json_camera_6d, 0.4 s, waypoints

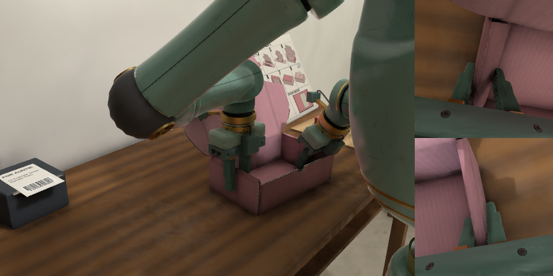R 225 56 1026, -32 64 70, 77 -25 58, 9. L 60 90 889, 1 93 37, 77 -24 59, 27. Base. Camera 463, 0 -92 -38
{"right": {"position": [0.225, 0.056, 1.026], "rotation": [-0.548, -0.726, 0.417, 0.773, -0.247, 0.584], "gripper": 0.009}, "left": {"position": [0.060, 0.090, 0.889], "rotation": [-0.637, -0.281, 0.718, 0.771, -0.242, 0.589], "gripper": 0.027}, "base": [0.000, 0.000, 0.000]}

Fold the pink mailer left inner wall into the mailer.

{"right": {"position": [0.224, 0.061, 1.029], "rotation": [-0.531, -0.751, 0.392, 0.775, -0.244, 0.583], "gripper": 0.000}, "left": {"position": [0.055, 0.099, 0.889], "rotation": [-0.636, -0.274, 0.721, 0.771, -0.249, 0.586], "gripper": 0.013}, "base": [0.000, 0.000, 0.000]}
